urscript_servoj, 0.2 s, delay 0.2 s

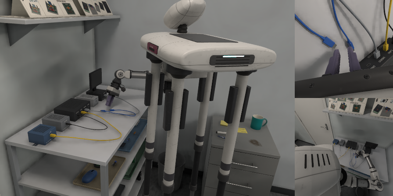R joints 26 81 -89 116 99 -71 -138, 556 324 49, -27 40 -88, -64 60 47, 19. Torso joints 596. Base. Camera -950 537 686, 89 -29 -36, -30 -95 4
servoj([0.4557, 1.4135, -1.5572, 2.0185, 1.7272, -1.2358, -2.4132])
rq_move(210)
set_torso([0.596])
set_base([0.000, 0.000, 0.0000])

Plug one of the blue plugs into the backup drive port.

servoj([0.4034, 1.5427, -1.5889, 2.0805, 1.6413, -1.2835, -2.1642])
